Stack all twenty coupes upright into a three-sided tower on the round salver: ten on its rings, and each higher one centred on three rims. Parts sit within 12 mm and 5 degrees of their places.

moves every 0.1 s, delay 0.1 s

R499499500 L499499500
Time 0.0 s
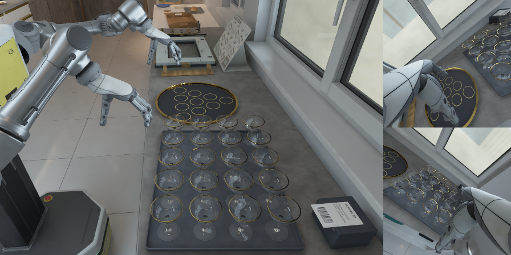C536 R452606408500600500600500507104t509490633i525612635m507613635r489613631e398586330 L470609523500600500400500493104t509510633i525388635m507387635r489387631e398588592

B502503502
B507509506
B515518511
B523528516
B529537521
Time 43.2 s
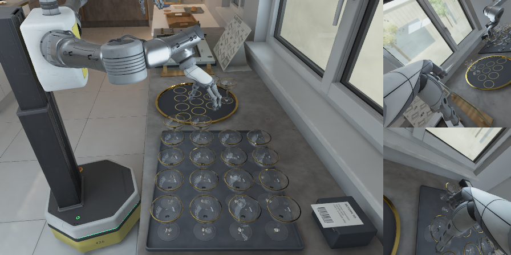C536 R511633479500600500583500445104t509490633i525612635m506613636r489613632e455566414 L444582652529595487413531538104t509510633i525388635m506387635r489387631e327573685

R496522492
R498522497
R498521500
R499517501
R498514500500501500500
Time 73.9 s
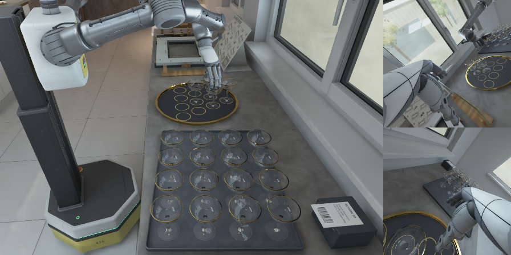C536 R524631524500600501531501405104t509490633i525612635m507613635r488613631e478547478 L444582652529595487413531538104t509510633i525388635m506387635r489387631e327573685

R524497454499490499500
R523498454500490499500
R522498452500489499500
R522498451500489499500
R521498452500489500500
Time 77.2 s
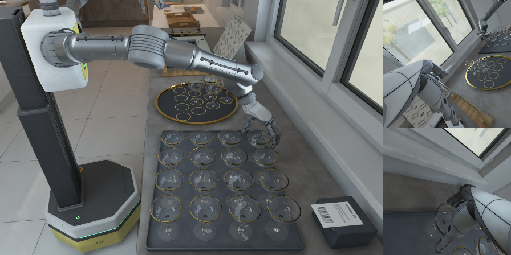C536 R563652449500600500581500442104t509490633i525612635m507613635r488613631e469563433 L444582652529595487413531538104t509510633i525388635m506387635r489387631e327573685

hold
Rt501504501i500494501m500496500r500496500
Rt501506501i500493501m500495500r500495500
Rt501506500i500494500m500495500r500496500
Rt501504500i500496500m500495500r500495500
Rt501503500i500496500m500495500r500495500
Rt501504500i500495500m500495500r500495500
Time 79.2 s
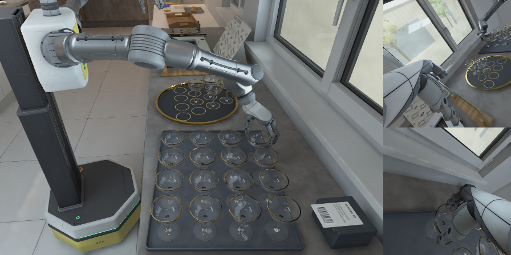C536 R563652449500600500581500442075t511505634i525593635m506598635r489596631e469563433 L444582652529595487413531538104t509510633i525388635m506387635r489387631e327573685

R499490500t500510500
R499485500t500510500
R498479500t500511500i499493500
R498475500t500511501
R498470499t500511501
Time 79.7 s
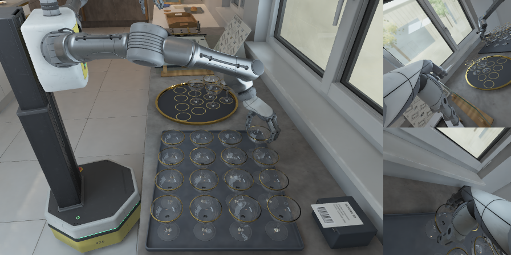C536 R563646449500600500581500442074t511505634i525593636m507598635r489596631e468560432 L444582652529595487413531538104t509510633i525388635m506387635r489387631e327573685

R499465499t500511500
R498460501t500511500
R497454505500498500500t499511500
R493453513500496500500t499511500
R488457523500493500500t499511500
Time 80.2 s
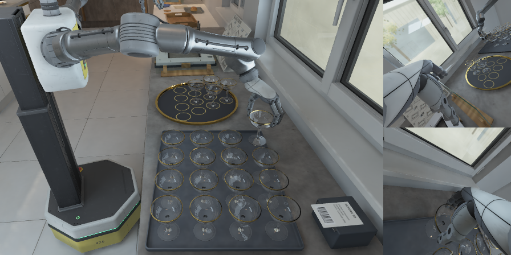C536 R562628450500600501582500442074t511505634i525593636m506598635r489596631e464553429 L444582652529595487413531538104t509510633i525388635m506387635r489387631e327573685

R483467533500491500500t499511500e493482503
R479480541500489500500t499511500
R477490544500488501500t499511500
R477496545500487501500t499510500
R477499545500487501500t499510500
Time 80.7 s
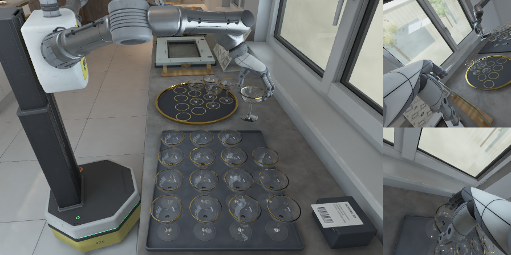C536 R554614467501600500590500457074t511505634i525593636m506598635r489596631e459545429 L444582652529595487413531538104t509510633i525388635m506387635r489387631e328573685

R478500546500486500500t499511500
R478499548500486500500t499511500
R476499550500487501500t499511500e507493515
R476499549501487501500t499510500
R477499549501487500500t499510500r500497500
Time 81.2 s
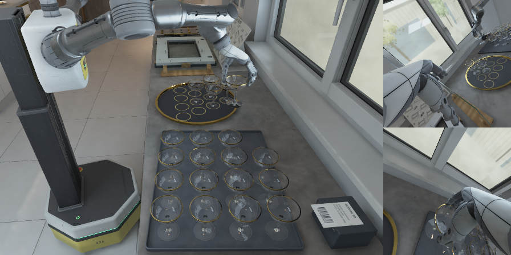C536 R543614492501600500598499480074t511505634i525592636m506598635r489596631e461542433 L444582652529595487413531538104t509510633i525388635m506387635r489387631e328573685

R477499547500487500500t499511500
R477498547500487500500t498511501
R478498547501487501500t498511501e509495522
R478499547501486501500t498511500
R478500548500486500500t498511500
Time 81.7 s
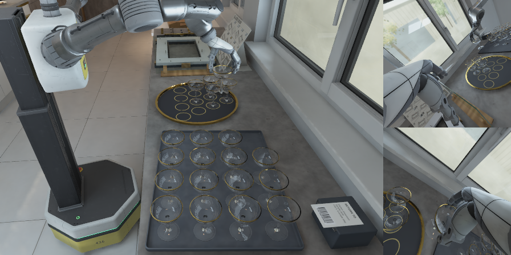C536 R531614518500600500600500503074t511504634i525592636m506598635r488596631e465539442 L444582652529595487413531538104t509510633i525388635m506387635r489387631e328573685

R478500547500487500500t498511500
R478500547501487500500t498511500
R476501548501487500500t498511500r501498500e510498530
R476500547500487500500t498511500
R477498545500487500500t498511500
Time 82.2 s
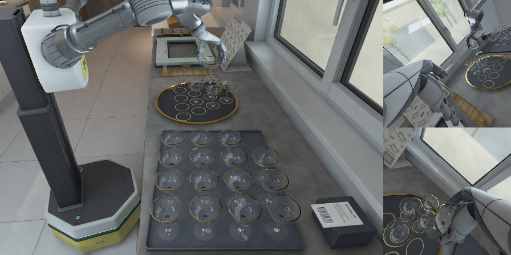C536 R520614543500600500596500527074t511505634i525592636m506598635r489596631e470538456 L444582652529595487413531538104t509510633i525388635m506387635r489387631e328573685

R478498544501487500500t498511500
R478499545501486500500t498511500
R478500545501487500500t498511500e506503534
R478499545501487500500t498511500
R479502543500488500500t498511500
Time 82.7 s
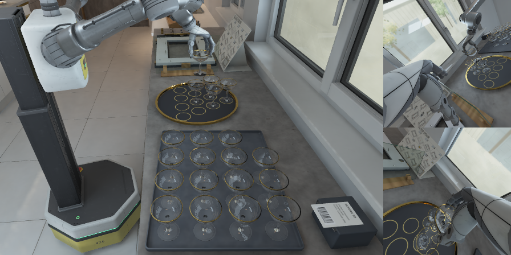C536 R509614568500600500587500549074t511505634i525592636m506598635r489596631e474538472 L444582652529595487413531538104t509510633i525388635m506387635r489387631e327573685

R481508539500489500500t498511500
R485517531501491500500t498511500
R491526519501494500500t498511500
R496531508501497500500t498511500
R499531499501498500500t498511500
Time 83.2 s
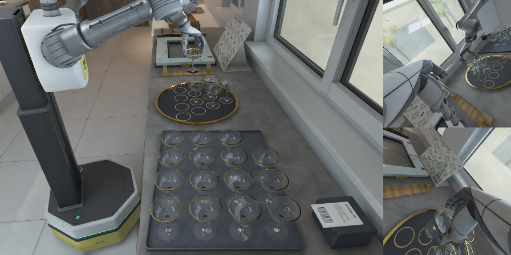C536 R500621586500600499577501564074t511505634i525592636m506598635r489596631e476543487 L444582653529595487413531538104t509510633i525388635m506387635r489387631e328573685

R500530495t497511500e505514504
R501527494t497511500r500498500
R501523495t497511500
R502520495500499499500t497511500
R501518495t497511500
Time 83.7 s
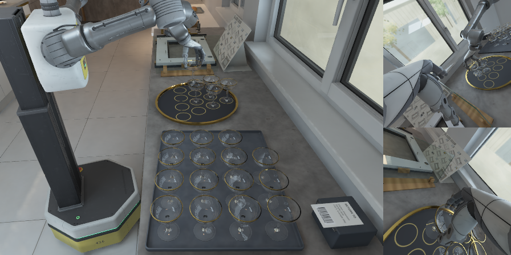C536 R501637586500600500576500565074t511505634i525592636m506598635r489596631e479550489 L444582652529595487413531538104t509510633i525388635m506387635r489387631e327573685

R500515497500499500500t497511500
R500513497t497511500
R500510497t497511500
R500506497t497511500
R500503498t497511500
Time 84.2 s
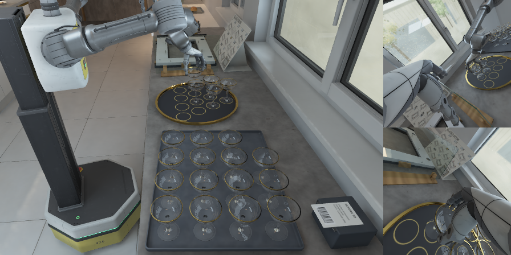C536 R502645584500600499575500566074t511505634i525592636m506598635r489596631e480555489 L444582652529595487413531538104t509510633i525388635m506387635r489387631e327573685

R500502499t497511500
Rt497511500
Rt497511500
Rt497511500
Rt497511500
Rt497511500
Rt497511500
R499499497t497511500
Rt497511500
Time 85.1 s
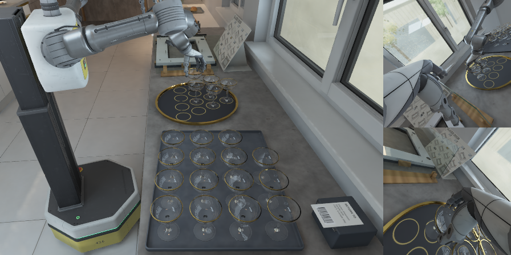C536 R502646584500600499575500566074t511505634i525592636m506598635r489596631e480556489 L444582652529595487413531538104t509510633i525388635m506387635r489387631e327573685

Rt497511500
Rt497511500
Rt496511500
Rt496511500
R500500498501499500500t496511500
R500501497t496511500
R500503496501499500500t496511500
R500503496t496511500
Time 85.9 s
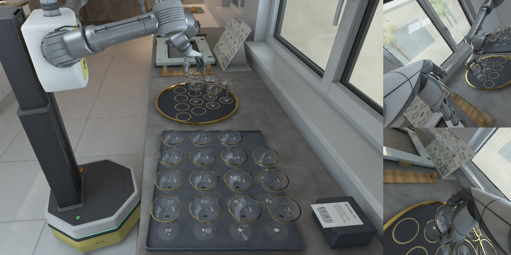C536 R502647584500600500574500567074t511505634i525592636m506598635r489596631e481557488 L444582652529595487413531538104t509510633i525388635m506387635r489387631e327573685

R501504496t496511500m501497500
R501504497t496511500
R500505497t496511500
R499504498t496510500
R498502499t496510500
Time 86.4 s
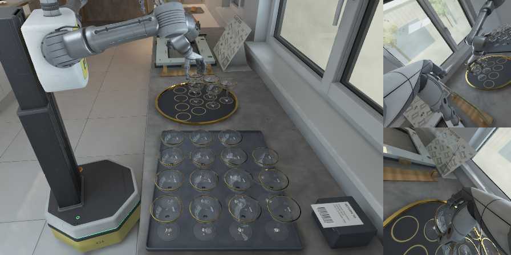C536 R503650582500600501574499567074t511505634i525592636m507598635r489596631e481558487 L444582652529595487413531538104t509510633i525388635m506387635r489387631e327573685

R499501499t496511500
R499500499t496511500
R499500499t496511500
R499500499t496511500
Rt496511500i500494500
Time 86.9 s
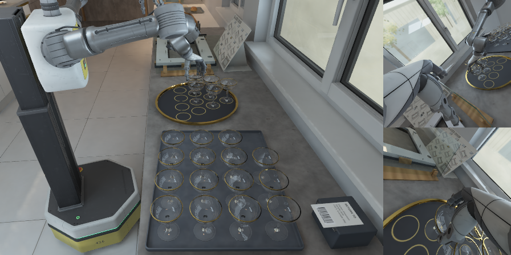C536 R503651583500600501574499567074t511505634i525592636m507598635r489596631e481559488 L444582652529595487413531538104t509510633i525388635m506387635r489387631e327573685

R500500499t496511500
Rt496510500
R499500498t496510500
R499500498t496511500
R499501498t496511500
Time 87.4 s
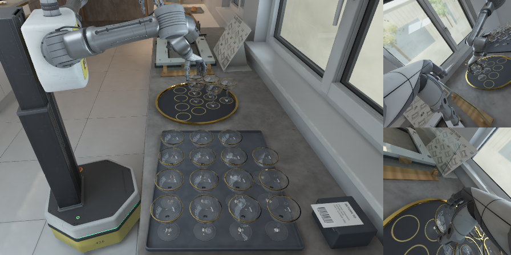C536 R503651583500600501574499567074t511505634i526592636m507598635r489596631e481559488 L444582652529595487413531538104t509510633i525388635m506387635r489387631e327573685

R499499499t496510500
Rt496510500i499494500
Rt496510500
Rt496511500
Rt496511500
Rt496510500
R500499498t498507500i499496500m500498500
Rt499502500i500499500m500499500r500499500
Rt500499500i500501500m500501500r500501500
hold
Ri500501500m500501500r500502500
Rt500499500i500501500m500502500
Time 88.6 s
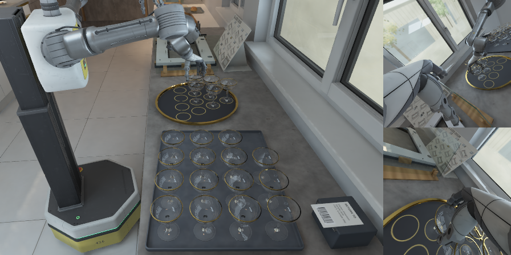C536 R503651582500600501574499567078t511503634i526594636m507599635r489598631e481559488 L444582652529595487413531538104t509510633i525388635m506387635r489387631e327573685

R499499499t499497500i500504500m500504500r500504500
Rt499493500i500510500m500507500r500508500
Rt499491500i499511500m500509500r500510500
Rt499491499i499510500m499509500r500509500
Ri499505500r500507500
Ri500505499
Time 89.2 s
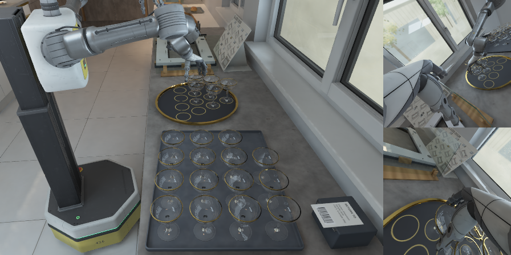C536 R503651582500600501574499567102t509492633i525608636m507611636r489610632e481559488 L444582652529595487413531538104t509510633i525388635m506387635r489387631e327573685

hold
hold
Ri500501500
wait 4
R499498499
R499496499
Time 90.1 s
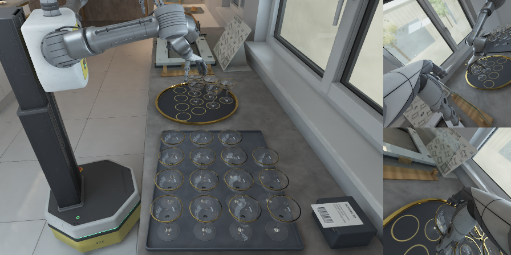C536 R503651582500600501574499567104t509490633i525612635m506612636r489613632e481559488 L444582652529595487413531538104t509510633i525388635m506387635r489387631e327573685

R499494499
R499492499
R499489498
R499487498
R499485499499500500500
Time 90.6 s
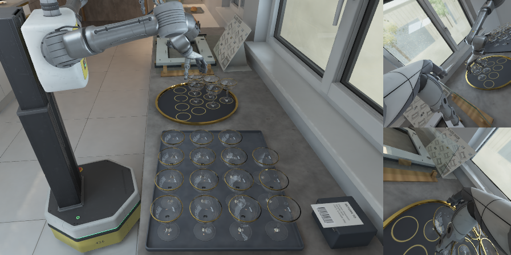C536 R503648582500600501574499567104t509490633i525612635m506612636r489613632e481558487 L444582652529595487413531538104t509510633i525388635m506387635r489387631e327573685

R500484500
R500485500
R499489499
R499492499
R500495499
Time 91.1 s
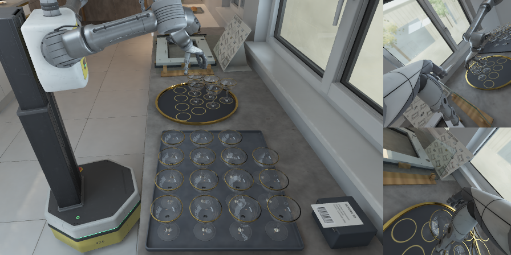C536 R503641583500600500574500567104t509490633i525612635m506612636r489613632e480554486 L444582652529595487413531538104t509510633i525388635m506387635r489387631e327573685

R500497499
hold
hold
R500498495500501500500
R501496491500502500500
R503495485500504500500
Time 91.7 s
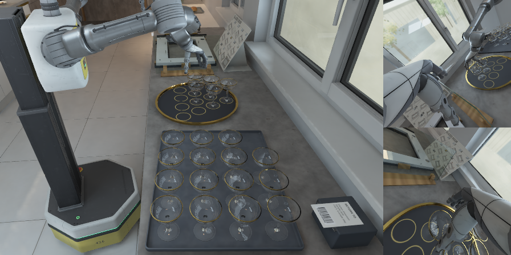C536 R503640582500600500574500567104t509490633i525612635m506612636r489613632e480553486 L444582652529595487413531538104t509510633i525388635m506387635r489387631e327573685

R505493480500505500500
R506492474500507500500
R507491469500509500500
R509489462500511500500
R510486457500513501500e493487471
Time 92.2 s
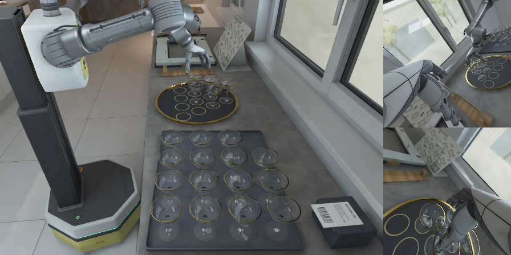C536 R506637572500600500581500559104t509490633i525612635m506612636r489613632e479550477 L444582652529595487413531538104t509510633i525388635m506387635r489387631e327573685

R510487453500514501500
R510489451499514500500
R509492449499514500500
R508493448499514500500
R509494448500514500500
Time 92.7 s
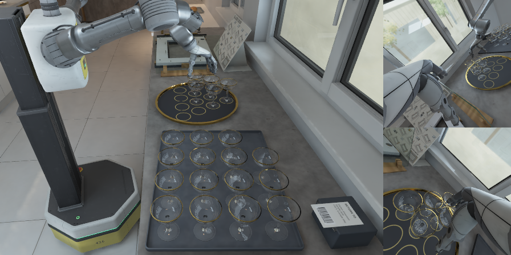C536 R511631548500600500593500537104t509490633i525612635m506612636r489613632e474544459 L444582652529595487413531538104t509510633i525388635m506387635r489387631e327573685

R511495449500515500500e487496470
R513497449499515501500
R513499449499514501500
R513500449499514500500
R513500449499515500500
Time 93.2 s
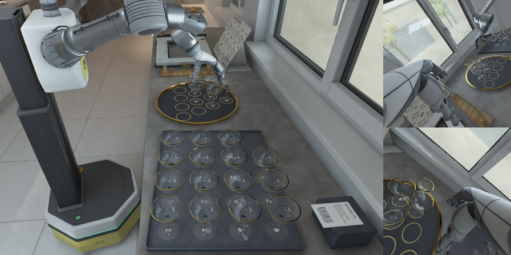C536 R517630522499600501599501512104t509490633i525612635m506612636r489613632e467543442 L444582652529595487413531538104t509510633i525388635m506387635r489387631e327573685

R513499450499515500500e488501478
R512498451500515500500
R512498451500514500500
R512499451499514500500
R511499451499514500500
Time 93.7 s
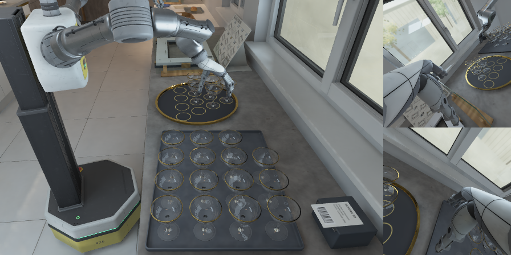C536 R524630496499600501599501486104t509490633i525612635m506612636r489613632e459545428 L444582652529595487413531538104t509510633i525388635m506387635r489387631e327573685

R510498451499515500500e488501485
R509498453500514500500
R510498455500513499500
R510500457499513500500
R510501459499512500500
